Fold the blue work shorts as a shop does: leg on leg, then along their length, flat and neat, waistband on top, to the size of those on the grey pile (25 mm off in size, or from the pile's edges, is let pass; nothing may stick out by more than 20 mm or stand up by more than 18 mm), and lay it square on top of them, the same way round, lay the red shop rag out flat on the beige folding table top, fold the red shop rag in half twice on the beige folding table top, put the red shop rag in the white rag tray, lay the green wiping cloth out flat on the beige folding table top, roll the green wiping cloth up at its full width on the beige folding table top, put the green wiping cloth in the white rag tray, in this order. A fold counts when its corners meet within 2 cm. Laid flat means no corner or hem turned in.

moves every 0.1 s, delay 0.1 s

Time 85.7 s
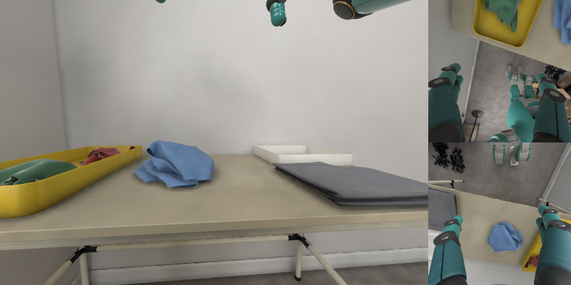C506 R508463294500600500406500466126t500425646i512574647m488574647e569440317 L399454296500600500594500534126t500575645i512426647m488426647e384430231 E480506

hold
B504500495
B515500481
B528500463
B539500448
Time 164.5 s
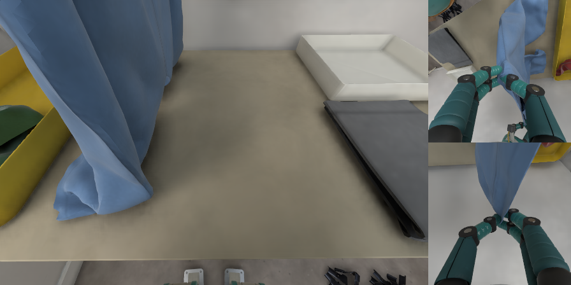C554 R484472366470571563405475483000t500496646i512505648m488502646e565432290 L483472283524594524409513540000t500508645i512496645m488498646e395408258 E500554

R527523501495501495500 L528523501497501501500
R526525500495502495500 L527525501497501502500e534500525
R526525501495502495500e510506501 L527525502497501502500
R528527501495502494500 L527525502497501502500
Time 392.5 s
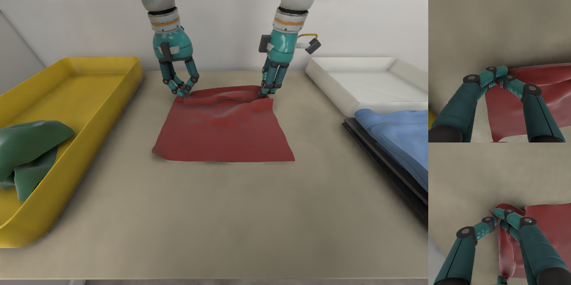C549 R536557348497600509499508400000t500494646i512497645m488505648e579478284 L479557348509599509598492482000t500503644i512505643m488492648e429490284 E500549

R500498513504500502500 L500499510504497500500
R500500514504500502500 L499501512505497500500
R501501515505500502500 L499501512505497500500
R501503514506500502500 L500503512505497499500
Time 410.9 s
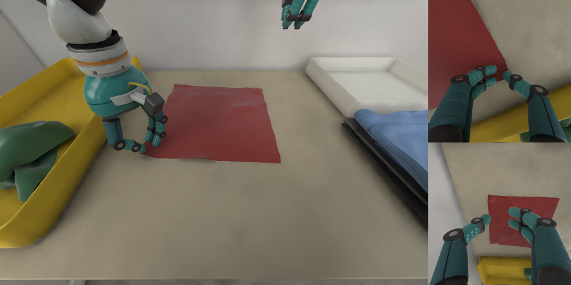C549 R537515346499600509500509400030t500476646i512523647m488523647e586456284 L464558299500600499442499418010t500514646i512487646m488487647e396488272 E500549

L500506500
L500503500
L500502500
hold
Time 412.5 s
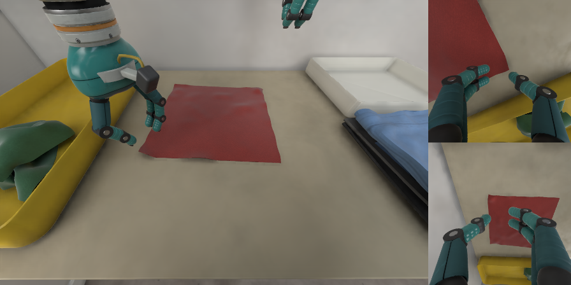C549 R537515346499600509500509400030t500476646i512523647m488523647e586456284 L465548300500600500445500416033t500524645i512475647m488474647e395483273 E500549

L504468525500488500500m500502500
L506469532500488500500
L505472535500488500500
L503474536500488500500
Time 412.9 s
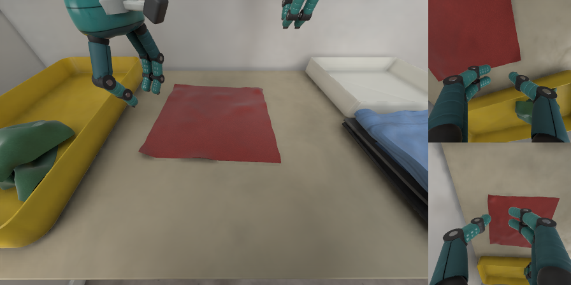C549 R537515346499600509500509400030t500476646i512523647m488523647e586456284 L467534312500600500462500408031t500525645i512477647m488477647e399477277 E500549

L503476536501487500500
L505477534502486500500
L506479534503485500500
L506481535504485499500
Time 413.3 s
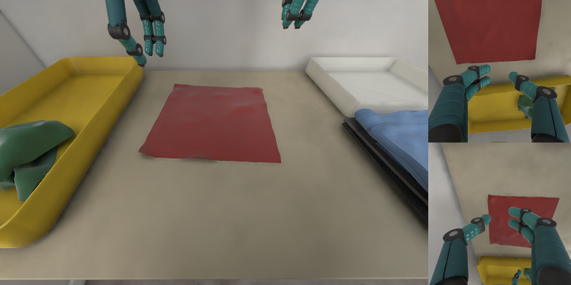C549 R537515346499600509500509400030t500476646i512523647m488523647e586456284 L468524328500600502482502402031t500525645i512477647m488477647e407471282 E500549

L505483533504486499500e518487508
L504485529504488500500
L504489523504490500500
L503493518503493500500
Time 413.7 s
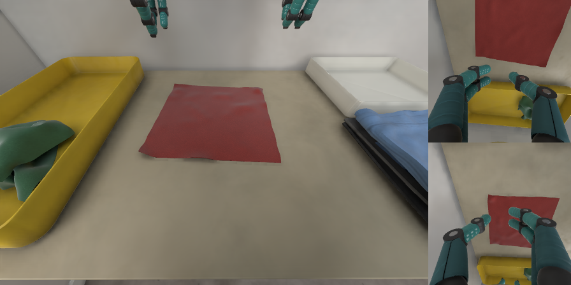C549 R537515346499600509500509400030t500476646i512523647m488523647e586456284 L471517342500600507502507400031t500525645i512477647m488477647e416466286 E500549

L501497510502496500500
hold
L500500500
hold
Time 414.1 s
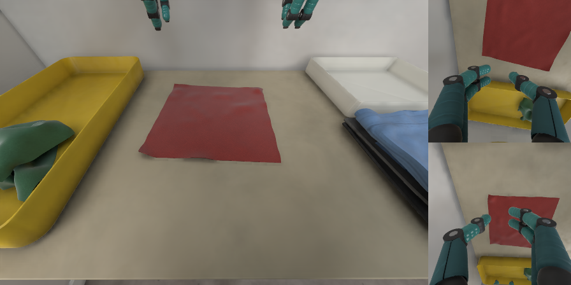C549 R537515346499600509500509400030t500476646i512523647m488523647e586456284 L471515345500600509507509401031t500525645i512477647m488477647e420465287 E500549

R500501500499500500500 L500501500
R500510499498500500500e501515504 L501509500499500500500e500513504
R499522499498500500500e506533509 L501521500498500500500e498531509
R500531500498500500500e510545513 L501531499497500500500e495545513
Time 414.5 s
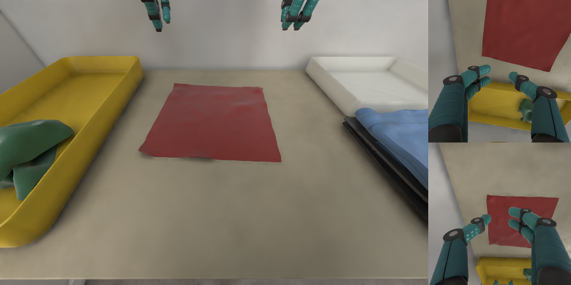C549 R538518346499600507501507400030t500476646i512523647m488523647e587458286 L473518346500600508508508401031t500525645i512477647m488477647e421466288 E500549

R500527502e511545512 L500528500e493546513
R500522500e509540510 L500522501e494541511
R500516499e508533509 L500516500e496535510
R500515500e506530508 L500515500e497533509
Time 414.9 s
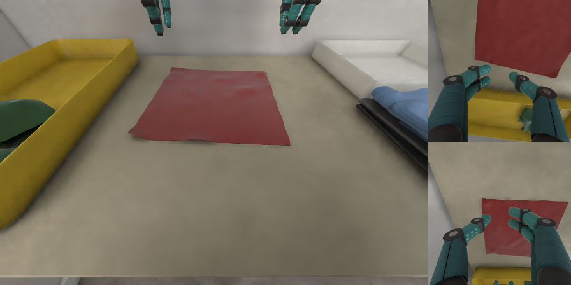C549 R538518346499600505500505400030t500476646i512523647m488523647e591465290 L473518346500600506507506400031t500525645i512477647m488477647e418473294 E500549

R501516501e504530508 L500516500501500500500e498533508
R500515501501500500500e503530507 L500515501e500532507
R499514500e502530506 L500514500501500501500e502531506
R500511500501500500500e501527506 L500511500e503529506
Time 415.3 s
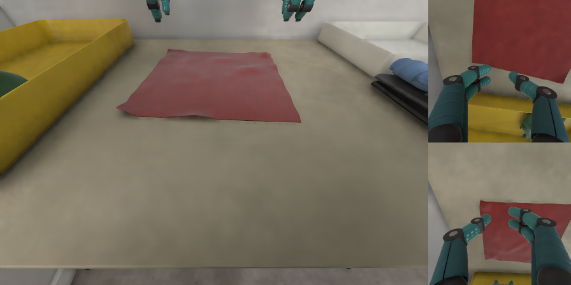C548 R537513349499600507499507400030t500476646i512523647m488523647e592467296 L472513349500600507507507401031t500525645i512477647m488477647e416476300 E500549

R500505501501500500500e500521505 L500505500501500500500e504524506
R500499501501500500500 L500499501
hold
hold
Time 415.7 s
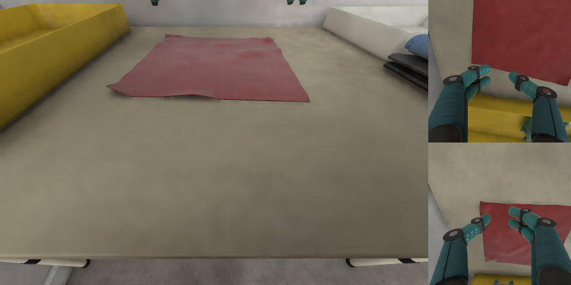C548 R537504351499600508501508400030t500476646i512523647m488523647e594466301 L472505350500600509509509401031t500525645i512477647m488477647e418477302 E500549

hold
hold
R498502505t500499500i500501500m500501500 L500503507500501500500i500499500
R496504510499501500500 L500504514499502500500e502489504
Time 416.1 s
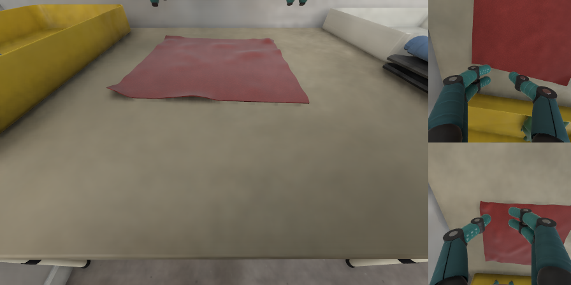C549 R534508352499600508500508400030t500476646i512523647m488523647e590469301 L469508352500600509507509401031t500525645i512477647m488477647e415479304 E500549

R495506515498502500500e488492507 L500506520498503500500e503482506
R495509519498502499500 L499508525498504500500e507483506
R495510519498503499500 L500511526498505500500
R494513517498503500500 L501513525498505500500
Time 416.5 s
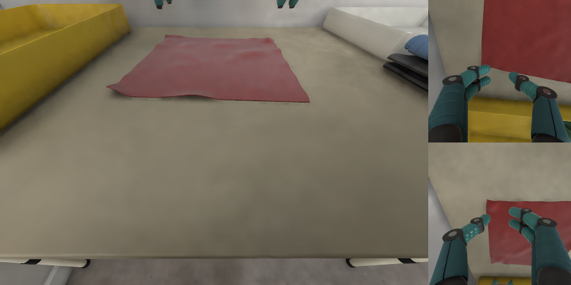C548 R535508358500600505498505400032t500475646i512524647m488524647e588464304 L471508360500600506503506400031t500525645i512476647m488477647e421470304 E500549

R495515516498503500500 L500514521498505500500
R497516513498502500500 L500516517498505500500
R498517509498502500500 L500518512498505500500
R499518505498503500500 L500518508499504500500
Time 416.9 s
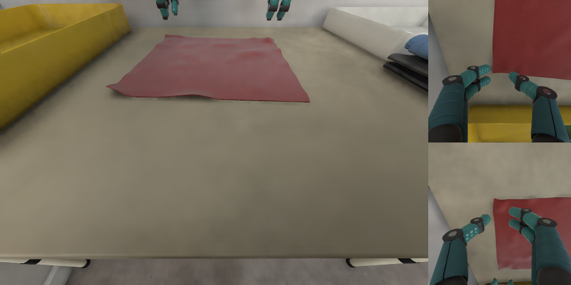C548 R533514365500600501494501400032t500475646i512524647m488524647e580465306 L471515368500600501495501400031t500525645i512476647m488477647e429468307 E500549

R499519501 L500518505499503500500
R500518500 L500519501
R500516500 L500516500
R500513500 L500513500
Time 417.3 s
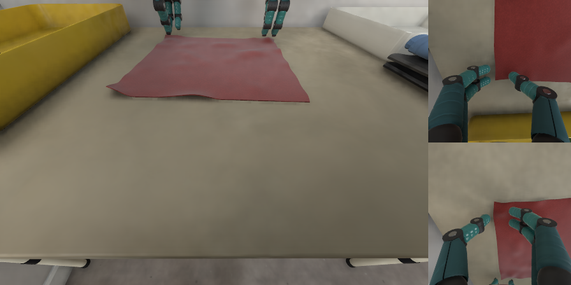C548 R533522365500600500492500400032t500475646i512524647m488524647e578469306 L471523370500600500492500400031t500525645i512476647m488477647e433470307 E500549

R500507500 L500507500
hold
R500500500 L500500500
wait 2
R500502500 L500501500
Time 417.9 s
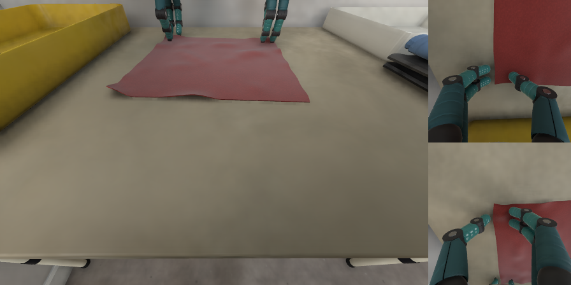C548 R533525365500600500492500400032t500475646i512524647m488524647e577471306 L471525370500600500492500400031t500525645i512476647m488477647e433472306 E500549

L500502500
R500503500 L500503500
R500503500 L500504500
R500503500 Lt500501501
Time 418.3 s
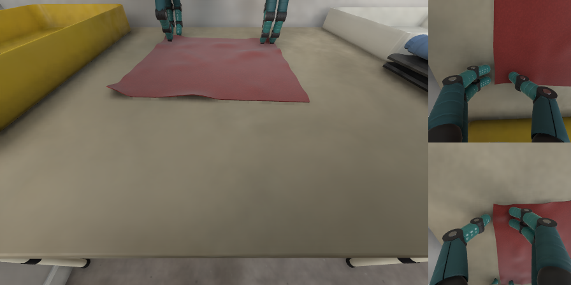C548 R533525365500600500492500400032t500475646i512524646m488524647e577471306 L471525370500600500492500400031t500524645i512476647m488477647e433472306 E500549

L500503500
hold
R500503501
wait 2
Rt500505500i500496500m500496500 Lt500496500i500505500m500505500
hold
Rt500505500m500496500 Lt500495500i500505500m500505500
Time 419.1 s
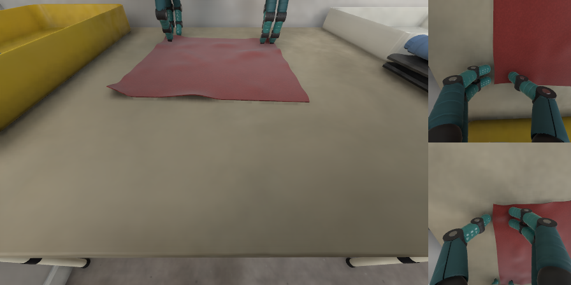C549 R529528365500600500492500400028t500477646i512523646m488523646e573473306 L468528370500600500491500400028t500523645i512478647m488478647e429474307 E500549

Rt500505500i500496501m500496501 L500502500t500496500i500506500m500505500
Rt500505500i500496501m500496501 Lt500496500i500505500m500505500
Rt500505500m500496501 L500503501t500496501i500506500m500505500
Rt500505500i500495500m500495500 Lt500496501i500506500m500505500
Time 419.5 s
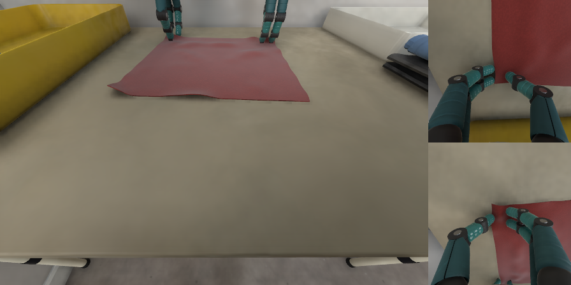C549 R529528365500600500492500400018t500483646i512518647m488518647e573473306 L468528370500600500491500400017t500518645i512484647m488484647e429475307 E500549

Rt500505500i500495500m500494500 Lt500496501i500506500m500505500
R501503500t500505500i500495500m500494500 Lt500495500i500506500m500505500
Rt500505500i500495500m500495500 L500503501t500494500i500506500m500506500
Rt500506500i500495500m500495500 Lt500495500i500506500m500506500
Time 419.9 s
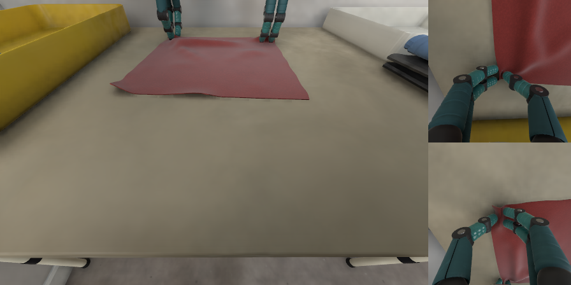C549 R529528365500600500491500400007t500488646i512513647m488512647e573473306 L468527370500600500491500400007t500513646i512490647m488489647e429475307 E500549

Rt500506500i500495500m500495500 Lt500495500i500506500m500506500
R501503501t500506500i500495500m500495500 Lt500495500i500507500m500506500
Rt500506499i500495500m500495500 Lt500495500i500507499m500506499
Rt500506499i500495500m500495500 Lt500497499i500504498m500504498
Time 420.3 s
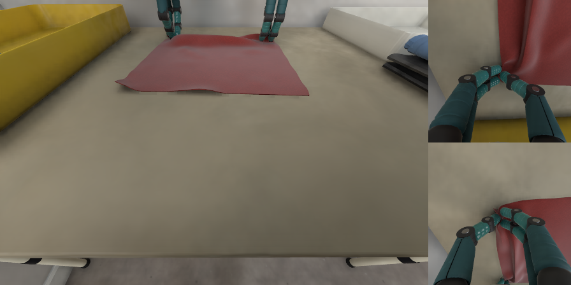C549 R529527366500600500491500400000t500493646i512509647m488508647e573473306 L468527370500600500491500400000t500509646i512495648m488494648e429474307 E500549

Rt500502499i500494500m500494500 L499503500t500490496i500509496m500510496
R501503500i500493499m500499499 Lt500484492i500513493m500514493
Rt500507497i500496498m500495498 Lt500483491i500515493m500515493
Rt500514494i500492496m500492496
Rt500519491i500489494m500487494 Lt500484492
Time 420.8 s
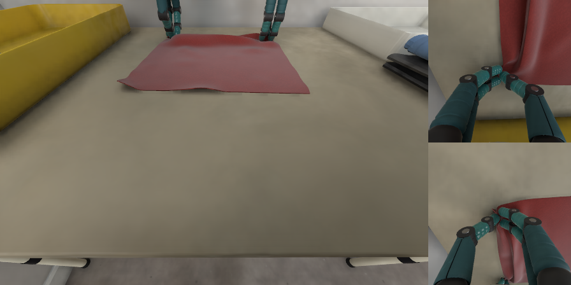C549 R529527365500600500491500400000t500492647i512506648m488507647e574473306 L468527370500600500491500400000t500508646i512496647m488496647e429475307 E500549

R501502500t500520490i500487494m500486494
L500501501i500506497
hold
R500503500 L500501500
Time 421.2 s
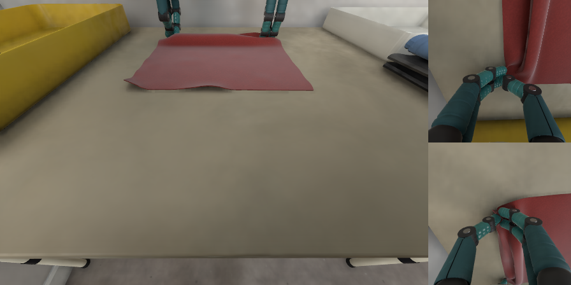C548 R533525365500600500492500400000t500494646i512506647m488507647e578471306 L471526370500600500492500400000t500501642i512504644m488501645e433473306 E500549

hold
hold
L500496500t500492496m500507497
L500491500t500500499i500498499m500499499
L500486500t500515502i500484501m500485501
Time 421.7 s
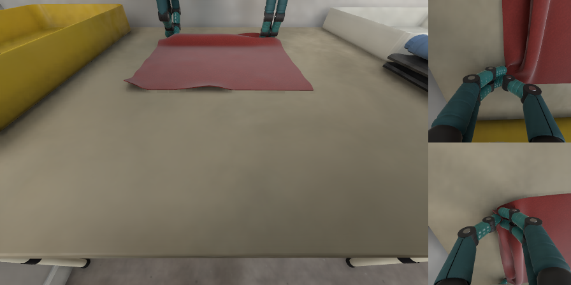C548 R533525366500600500492500400000t500494646i512506647m488507647e577471306 L471525370500600500492500400000t500500642i512504644m488501645e433472306 E500549

L501484500t500521503i500478502m500478502
L500482500500502500500t500522503i500474503m500481502
L500483499500505500500t500517502i500480502m500483501
L500485499500508500500
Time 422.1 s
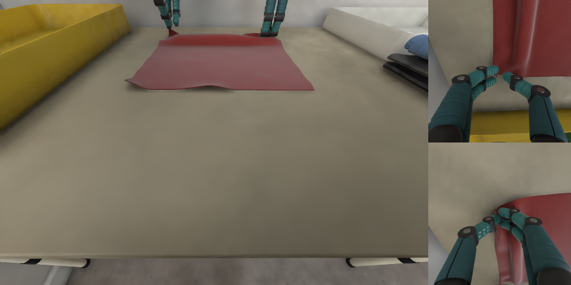C548 R533525366500600500492500400000t500494646i512506647m488507647e577471306 L471518370500600500491500400015t500518645i512486646m488484646e432469307 E500549

L500488498500510500500m500494500
L500492498500509500500
L500496498500506501500
L500498499500503501500
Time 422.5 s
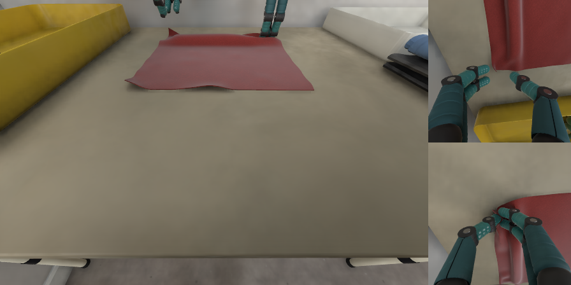C548 R533525366500600500492500400000t500494646i512506647m488507647e577471306 L471513369500600500478500402034t500526645i512475646m488475646e431467307 E500549

hold
hold
hold
L500500500499521500500
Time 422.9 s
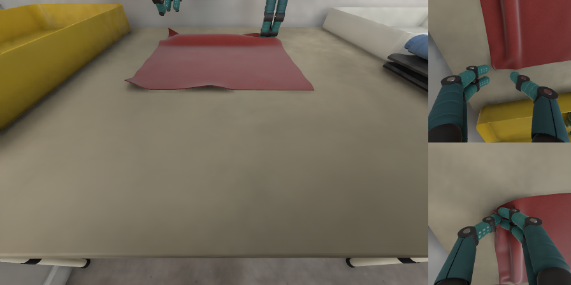C548 R533525366500600500492500400000t500494646i512506647m488507647e577471306 L471512369499600500475500403035t500526645i512475646m488475646e431467307 E500549

L500500500499541500500
L500501501500548500500
L500501501500548500500
L500500500500548500500
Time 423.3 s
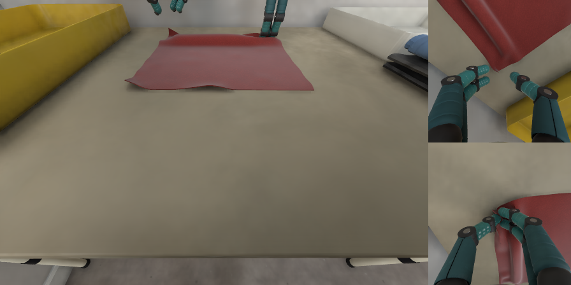C548 R533525366500600500492500400000t500494646i512506647m488507647e577471306 L471512369499600500426500433035t500526645i512475646m488475646e431466307 E500549

L500500500500549500500
L500500500499549500500e498493501
L500500500499548500500
L500501500500548500500
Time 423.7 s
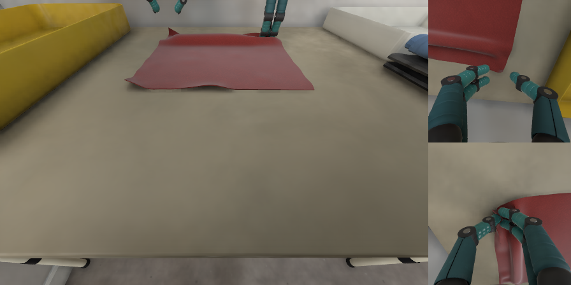C548 R533525366500600500492500400000t500494646i512506647m488507647e577471306 L471512369499600500400499501035t500526645i512475646m488475646e430464308 E500549

L500500501500549500500
L500500501500549500500
L500500500500548500500
L500501500499548500500
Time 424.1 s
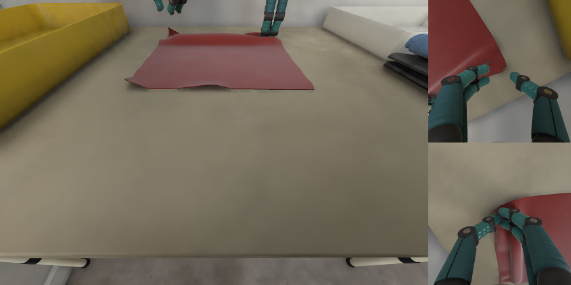C548 R533525366500600500492500400000t500494646i512506647m488507647e577471306 L472512369500600500427500568035t500526645i512475646m488475646e429463308 E500549

L500500501499549500500
L501500500500549500500e499495500
L500501500500545500500
L499501501500527500500
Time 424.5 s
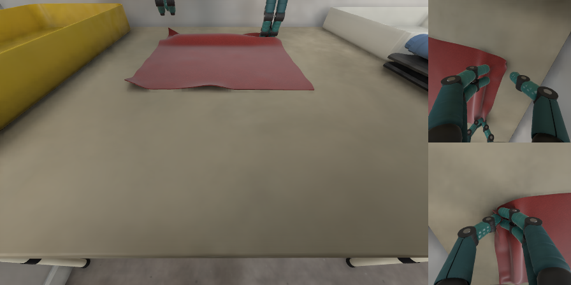C548 R533525366500600500492500400000t500494646i512506647m488507647e577471306 L472512369499600500492500600035t500526645i512475646m488475646e429462308 E500549

L500501500500509500500
L501500500
L500500500500500500500
hold
L500504501t500496499i500503499m500503499
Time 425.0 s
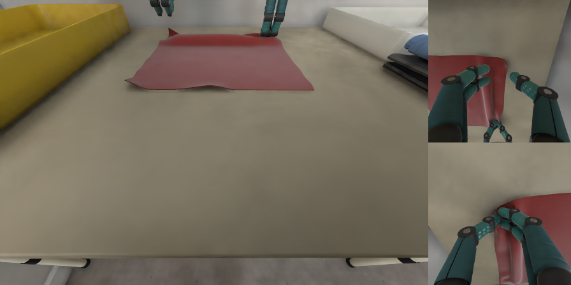C548 R533525366500600500492500400000t500494646i512506647m488507647e577471306 L472512369499600500508500600035t500526645i512475646m488475646e429461308 E500549

L501509501t500500501i500499500m500499500
L501514501t500497500i500502500m500502500
L501518502t500501501i500500501m500499501
L501519503
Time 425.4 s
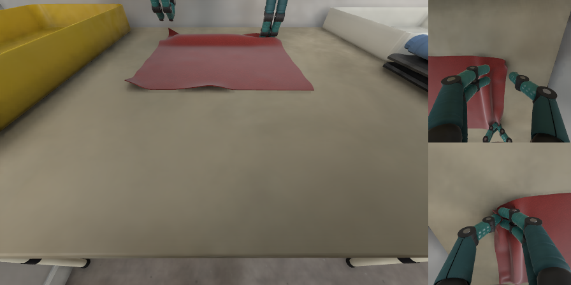C548 R533525366500600500492500400000t500494646i512506647m488507647e577471306 L472516369500600500508500600033t500525646i512475646m488476646e430463308 E500549

L500518502500500499500t500501500
L500515501
L500511502
L501505501
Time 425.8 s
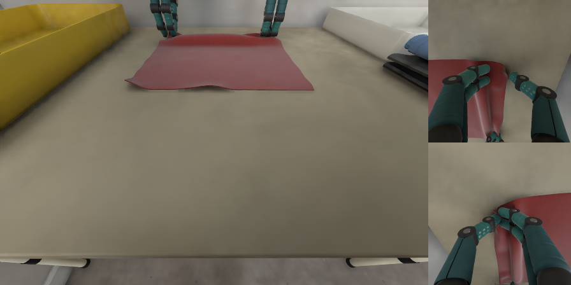C548 R533525366500600500492500400000t500494646i512506647m488507647e577471306 L472523370500600500508500600033t500525646i512476647m488475647e431467307 E500549

hold
hold
hold
L500501501
L500502501
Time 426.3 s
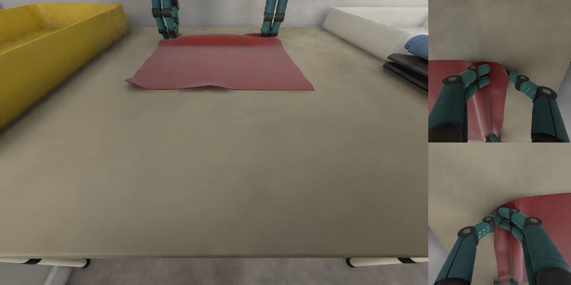C548 R533525366500600500492500400000t500494646i512506647m488507647e577471306 L472525370500600500508500600033t500525646i512476647m488475647e431467307 E500549

L500503500
L500503500
L500503500
hold
hold
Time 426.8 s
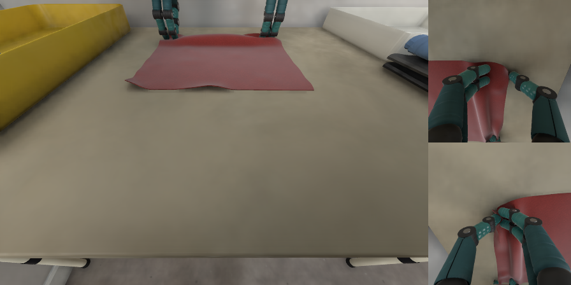C548 R533525366500600500492500400000t500494646i512506647m488507647e577471306 L472525370500600500508500600033t500525646i512476646m488476647e432468307 E500549

Li500499500
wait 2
L500503501t500495500i500504500m500505500
hold
Lt500495500m500505500
Lt500495500i500504500m500505500
Lt500495500i500504500m500505500
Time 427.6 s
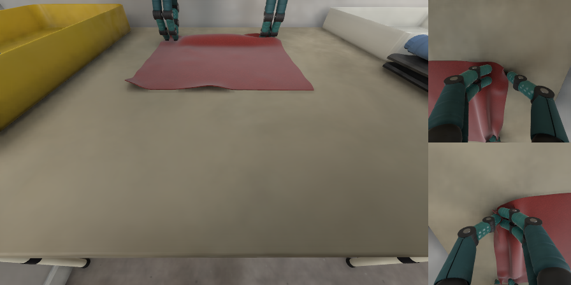C549 R529527366500600500491500400000t500494646i512506647m488507647e573473306 L469528370500600500508500600025t500521646i512479646m488479646e428470308 E500549

Lt500495500i500504500m500505500
Lt500495500i500504500m500505500
Lt500495500i500504501
Lt500495500m500504501
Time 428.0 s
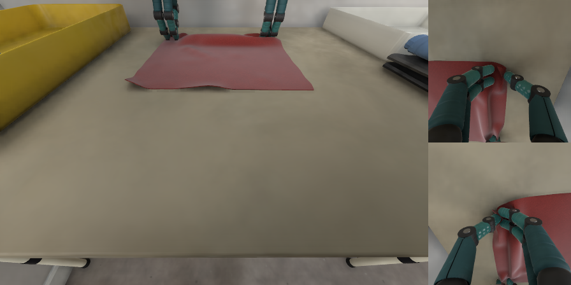C549 R529527366500600500491500400000t500494646i512506647m488507647e573473306 L469528370500600500508500600015t500516646i512484646m488484646e428470308 E500549

Lt500494500i500504501m500504501
Lt500494500i500505500m500505500
Lt500494500i500505500m500506500
Lt500494500i500505500m500506500
